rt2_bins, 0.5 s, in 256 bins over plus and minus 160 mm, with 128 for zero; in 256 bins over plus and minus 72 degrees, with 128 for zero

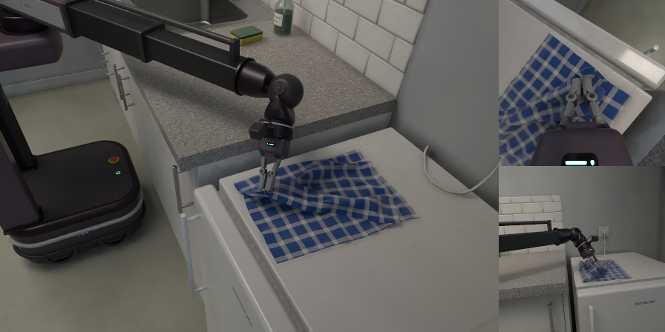R 444 -953 911, -44 -49 -76, -62 77 -14, 2. Camera 152 -1450 1473, 34 67 -66, 90 -43 3

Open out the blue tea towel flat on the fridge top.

0 111 77 141 115 130 155 255
